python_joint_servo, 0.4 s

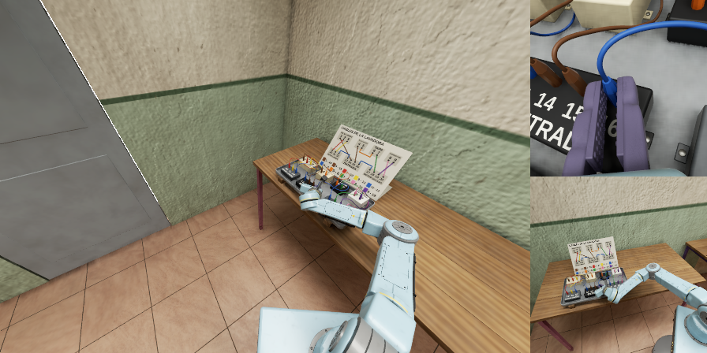R joints 43 99 82 104 41 -104 127, 726 -54 86, 85 -41 -33, -43 -90 0, 10. Torso joints 587. Base. Camera 25 190 744, 76 5 -65, 6 -100 0
arm.servo_j([0.743, 1.731, 1.428, 1.810, 0.717, -1.822, 2.224])
arm.gripper.move(0.010)
torso.move(0.587)
base.move(0.000, 0.000, 0.000)

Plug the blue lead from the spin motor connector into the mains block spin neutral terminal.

arm.servo_j([0.752, 1.734, 1.427, 1.827, 0.712, -1.832, 2.232])
arm.gripper.move(0.024)
